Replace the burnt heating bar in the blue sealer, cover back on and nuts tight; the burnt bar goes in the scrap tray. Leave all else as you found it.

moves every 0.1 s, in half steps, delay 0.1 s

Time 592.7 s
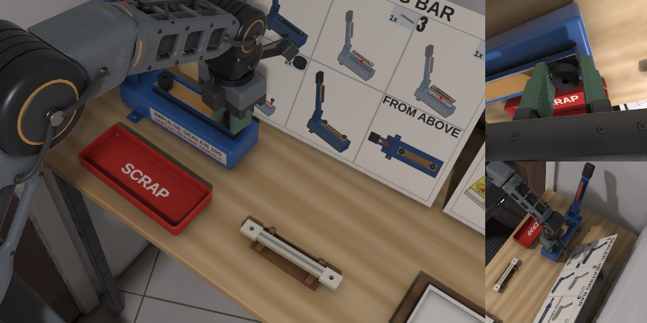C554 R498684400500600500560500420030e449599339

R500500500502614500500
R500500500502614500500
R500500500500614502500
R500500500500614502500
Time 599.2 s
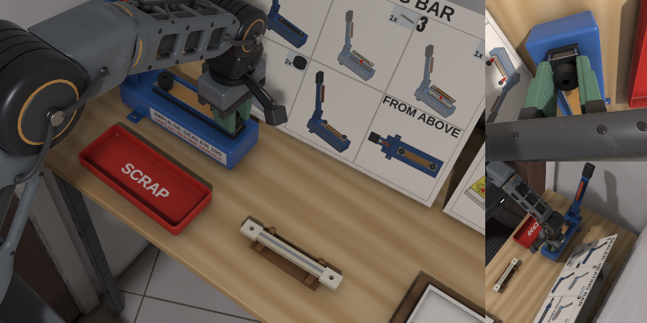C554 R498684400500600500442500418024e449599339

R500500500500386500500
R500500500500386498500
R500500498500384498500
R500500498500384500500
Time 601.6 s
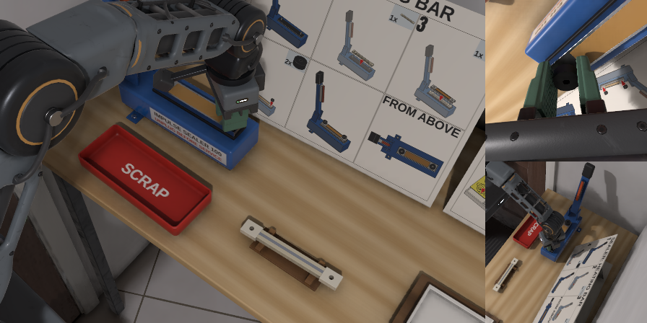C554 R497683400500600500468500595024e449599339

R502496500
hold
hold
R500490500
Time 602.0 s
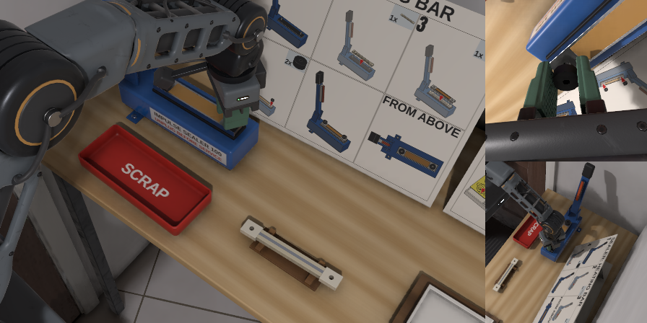C554 R498682400500600500468500595024e449599339

R505482497500504500500
R526486486500516500500
R549498475500532500500
R568518465500550500500
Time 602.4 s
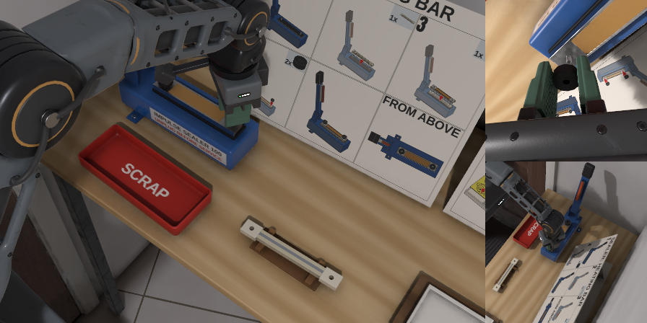C554 R500680398500600500473500596024e449598338

R575532460500562500500
R578544459500566500500
R575548460500566500500
R570552463500566500500
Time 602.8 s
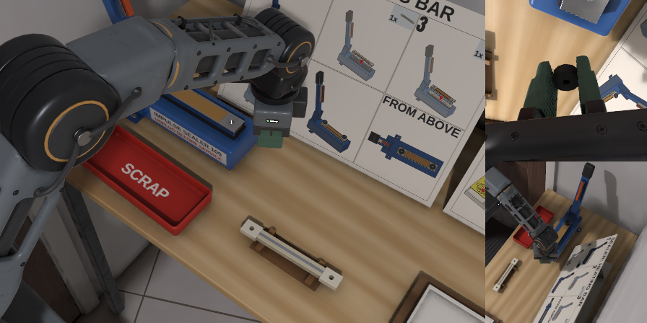C554 R515686390500600500514500599024e458603337

R564552466500564500500
R550550473500548498500
R533544481499530498500
R516536492498514500500
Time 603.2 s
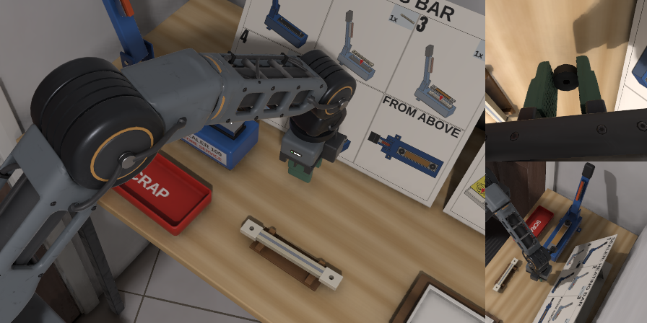C554 R528697383500600500555500584024e467610337

R507528497500504500500
R500520500
R498514500
hold
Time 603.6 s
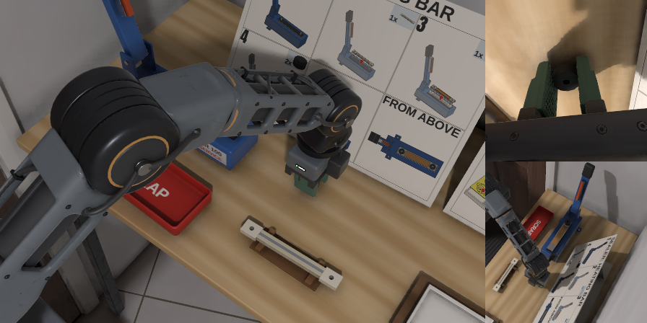C554 R530703382500600500560500580024e469613338

R500502500
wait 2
R500502500500500500515
R500502500500500500514
hold
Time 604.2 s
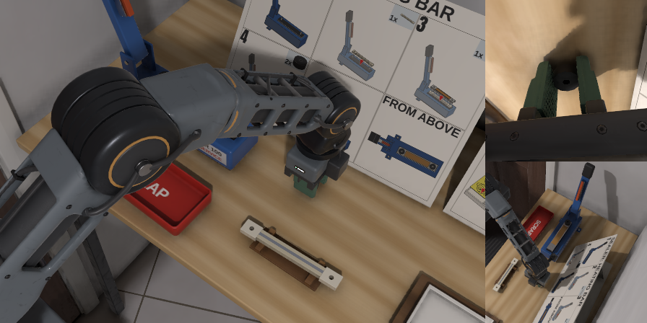C554 R530704382500600500560500580024e470613338

hold
hold
hold
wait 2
R500482500
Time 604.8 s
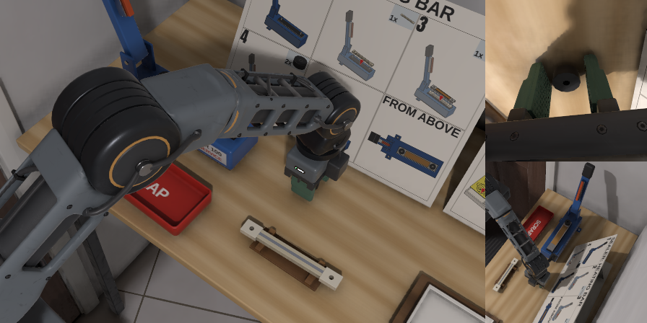C554 R530704382500600500560500580038e470613338

R498462501500502500500
R490442508500508500500
R476430515500516500500
R454430528500524500500
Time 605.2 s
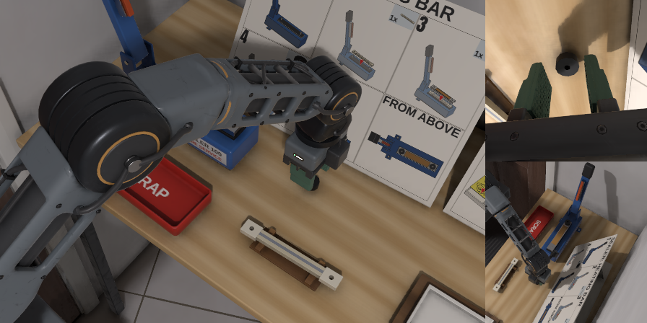C554 R529695383500600500563500578038e467611337

R435438540500528500500
R422452549500530502500
R418462552500532502500
R413472555500532500500
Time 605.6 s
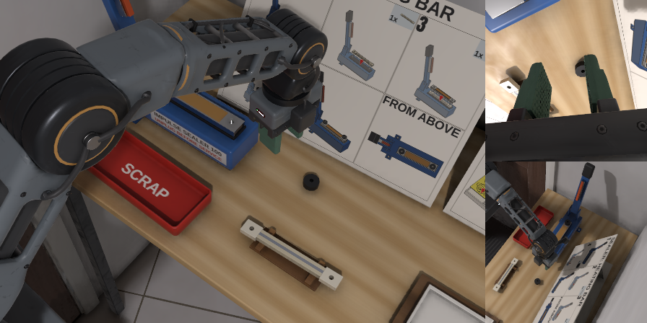C554 R515683392500600500578500563038e458603337

R410478557500530500500
R411484555501530502500
R411488555501532502500
R408492556500532500500
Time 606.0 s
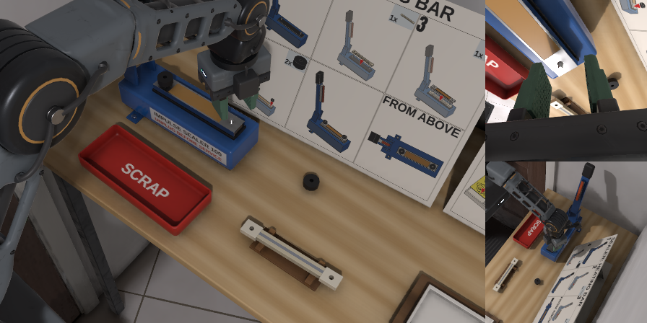C554 R496678404500600500590500543038e449599340

R410494557500532500500
R420496551500532502500
R430498545501530502500
R445500534502522500500
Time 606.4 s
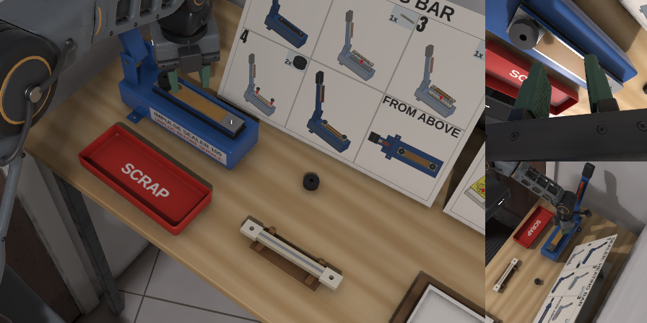C554 R478677415500600499598500521038e442599344

R460500523500514500500
R480500514
hold
R500502500
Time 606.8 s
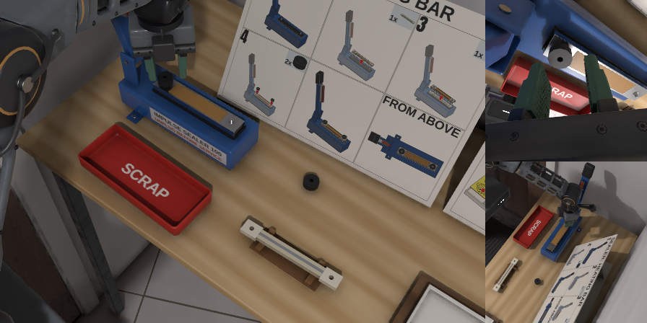C554 R471677420500600500599500512038e439600346

hold
hold
R498510501
R495522503
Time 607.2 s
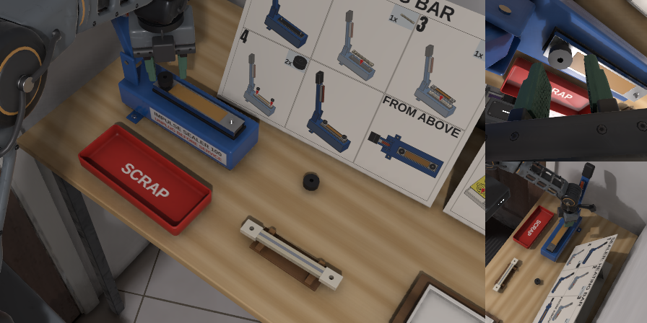C554 R471678420500600500599500512038e439600346

R493528504
R493526504
R495522503
R500516502
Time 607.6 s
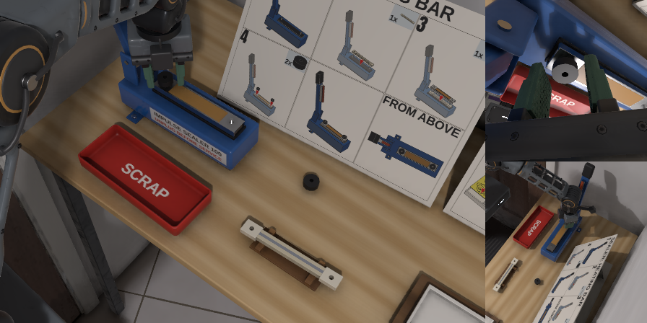C554 R470683420500600500599500513038e439601348

R500508500
R500502500
R500500500
R500500500500500500475
hold
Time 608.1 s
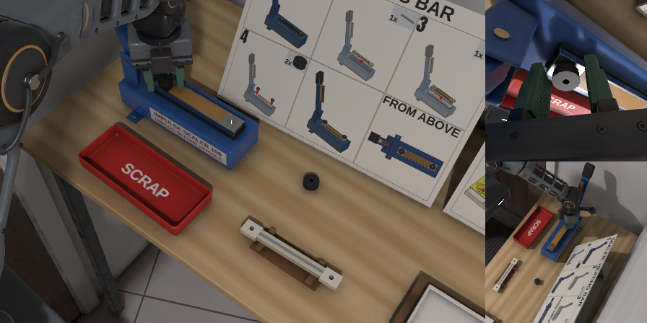C554 R470685421500600500599500513038e439602349

hold
hold
hold
hold
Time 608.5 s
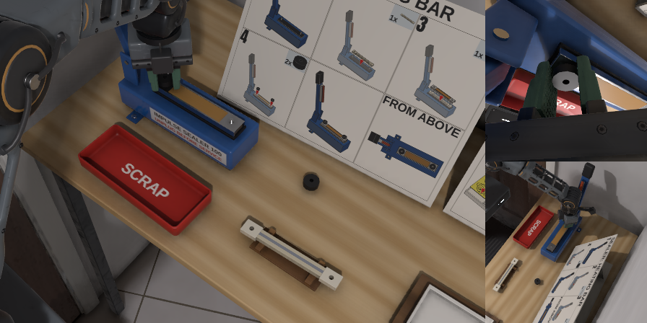C554 R470685421500600500599500513024e439602349

R500500500500494500500
R500500500500456500500
R500500500500416500500
R500500500500394500500
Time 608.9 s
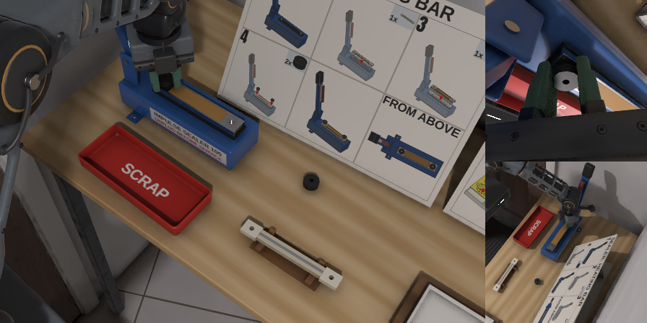C554 R470685421500600500594500533024e439602349

R500500500500390500500
R500500500500390500500
R500500500500390500500
R500500500500390500500
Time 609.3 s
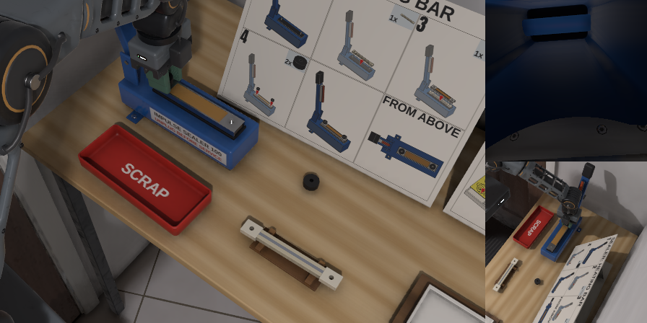C554 R470685421500600500542500591024e439602349

R500500500500398500515
R500500498500432500507
R500500498500478500500
R500500498500538500500
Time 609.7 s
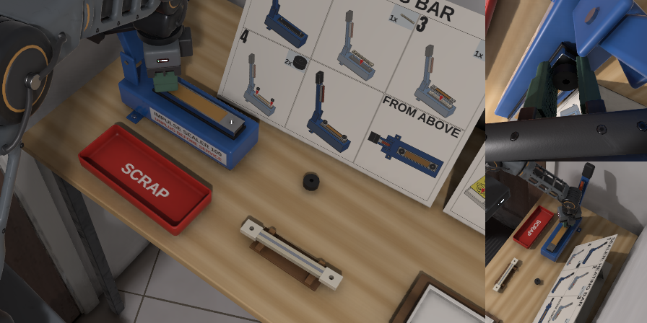C554 R470685421500600500484500599028e439602349

R500498500500584500500
R500500500500606500500
R500500500500610500500
R500500500500610500500
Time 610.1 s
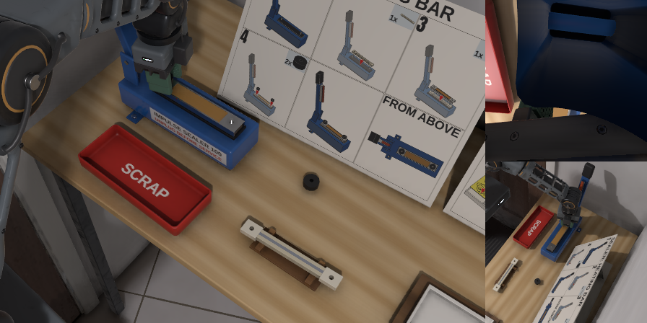C554 R470685420500600500542500591031e439602349

R500500500500610500500
R500500500500610500500
R500500500500604500482
R500500500500568500500
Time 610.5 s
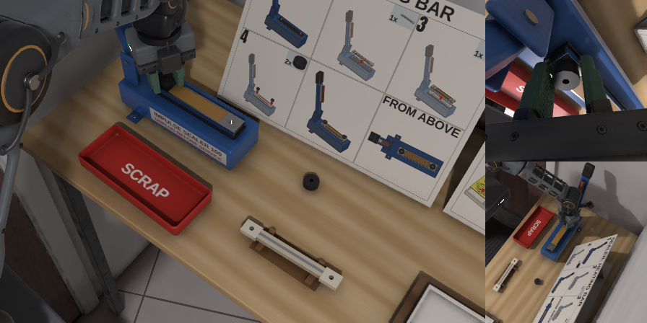C554 R470685420500600500594500533031e439602349

R500500500500520500500
R500500500500462500500
R500500500500416500500
R500498500500394500500
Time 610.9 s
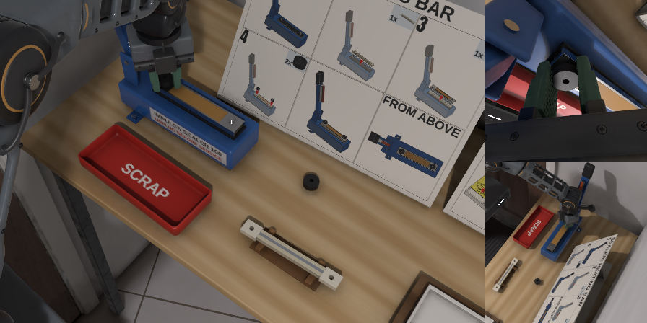C554 R470685420500600500595500532024e439602349

R500498500500390500500
R500498500500390500500
R500498500500390500500
R500498500500390500500
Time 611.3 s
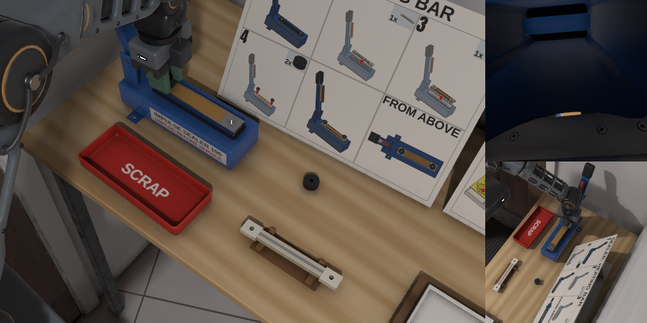C554 R470685421500600500543500590024e439602349

R500498500500396500500
R500498500500434500500
hold
R499498498500496500500
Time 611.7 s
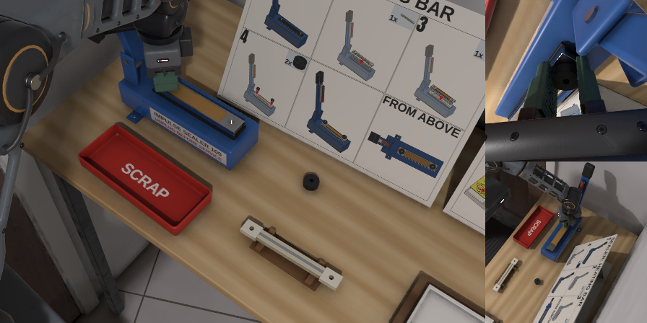C554 R470685421500600500485500599024e439602349

hold
hold
R500500500
hold
hold
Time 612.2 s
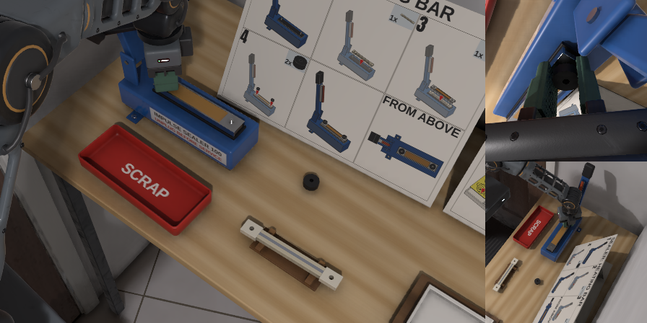C554 R470685421500600500484500599024e439602349

hold
R500498498500498500514
R499498498500504500507
R499498498500542500500
R499498498500584500500
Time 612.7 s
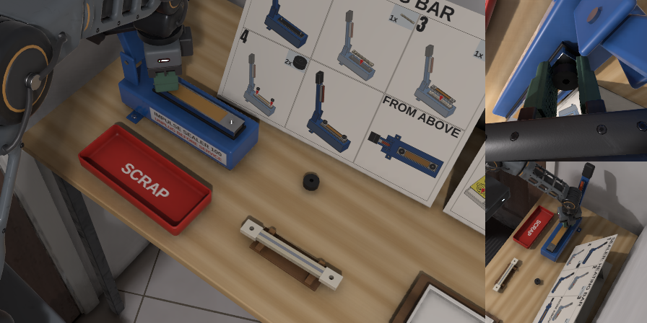C554 R470685421500600500485500599024e439602349

R500498500500606500500
R500500500500610500500
R500500500500610500500
R500500500500610500500
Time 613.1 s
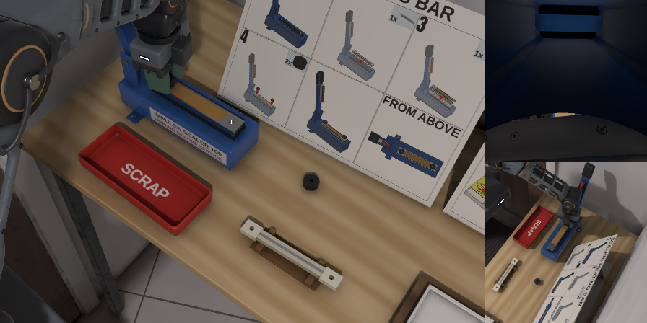C554 R470685421500600500551500586031e439602348

R500500500500610502500
R500500500500604502488
R500498500500568500500
R500500500500520500500
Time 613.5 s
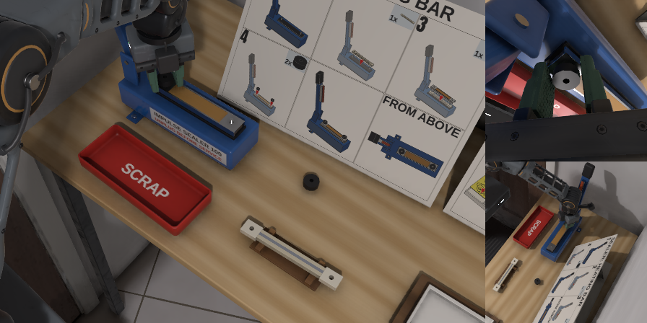C554 R470684420500600500597500524031e439602348

R500500500500462500500
R500500500500416500500
R500500500500394500500
R500500500500390498500
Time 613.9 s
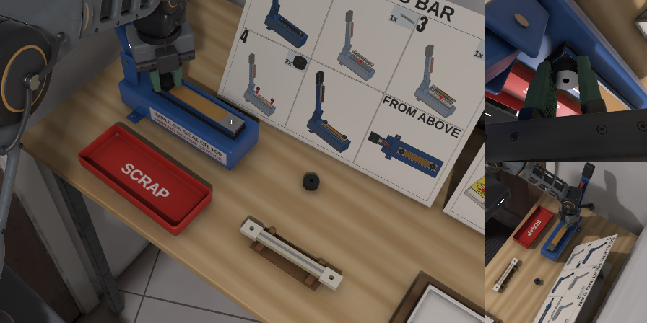C554 R470684421500600500591500542024e439602349

R500500500500390498500
R500500500500390500500
R500500500500390500500
R500500500500396500515
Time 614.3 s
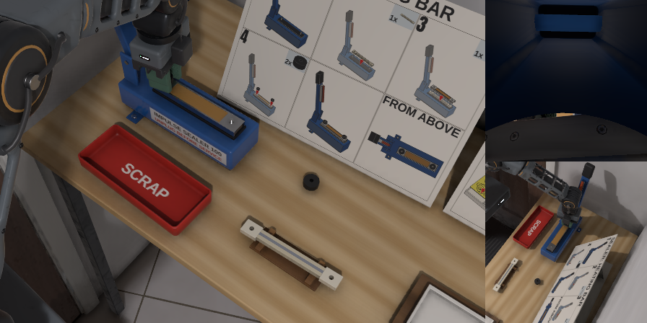C554 R470684421500600500533500594024e439602349

R500500498500432500507
R500500498500480500500
R500500498500538500500
R500500498500584500500
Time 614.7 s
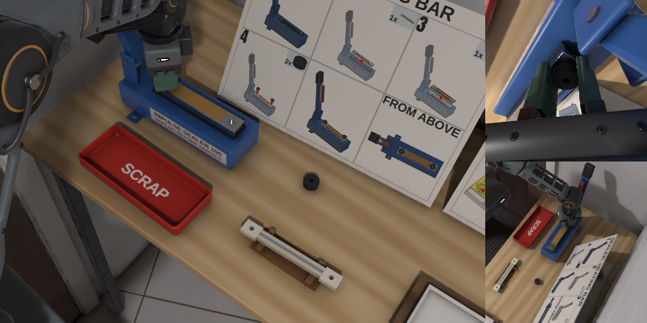C554 R470684421500600500485500599024e439602349

R500500500500606500500
R500500500500610500500
R500500500500610500500
R500500500500610500500
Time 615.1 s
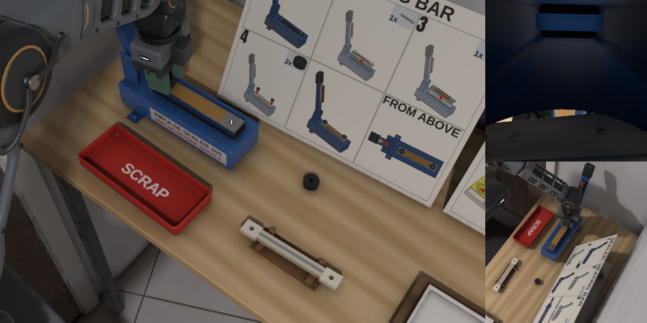C554 R470684420500600500551500586031e439602348

R500500500500610500500
R500500500500604502488
R500500500500568502500
R500500500500520500500
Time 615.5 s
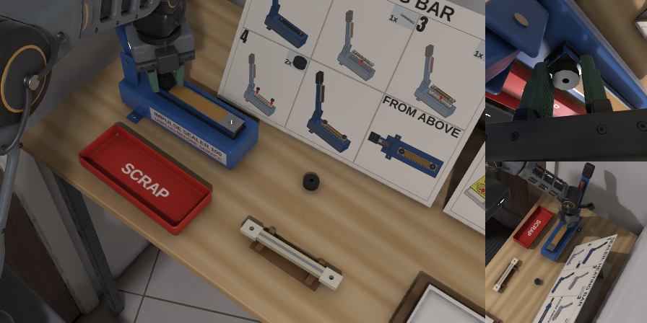C554 R470684420500600500597500524031e439602348

R500498500500462498500
R500498500500416500500
R500498500500394500500
R500498500500390500500
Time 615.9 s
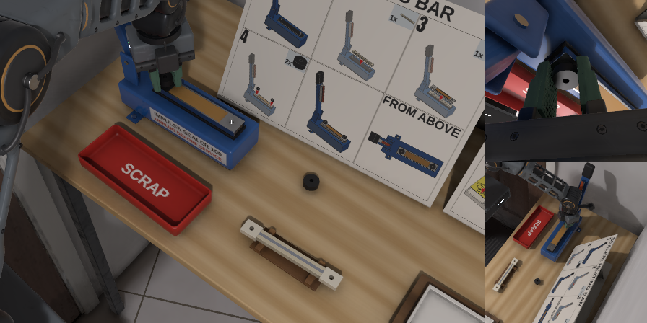C554 R470684420500600500591500542024e439602349

R500498500500390500495
R500498500500390500500
R500498500500390500500
R500498500500398500500
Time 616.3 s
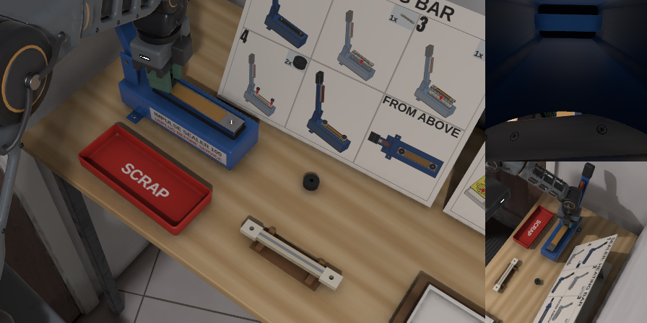C554 R470684421500600500533500594024e439602349

R500498500500434500500
hold
hold
hold
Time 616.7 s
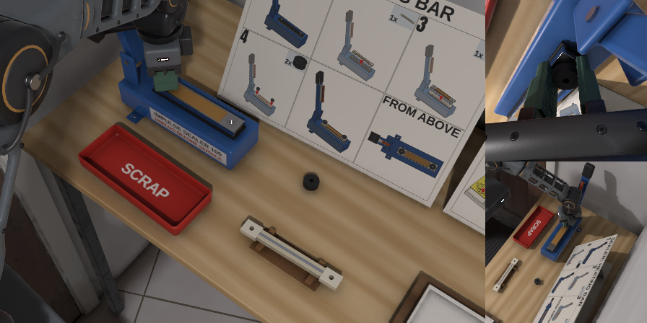C554 R470684421500600500485500599024e439602349

hold
hold
R499498498
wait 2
R499498498500498500515
R499498498500502500507
R499498498500540500500
R499498498500584500500
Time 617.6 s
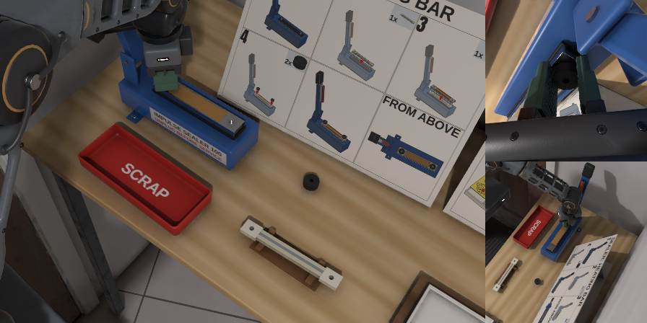C554 R470684421500600500488500599024e439602349

R500498500500606500500
R500500500500610500500
R500500500500610500500
R500500500500610500500
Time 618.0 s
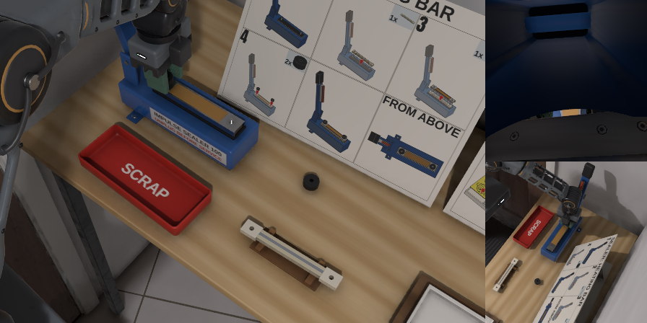C554 R470684420500600500559500580031e439602348

R500500500500610500500
R500500500500604500488
R500500500502568500500
R500500500500522500500
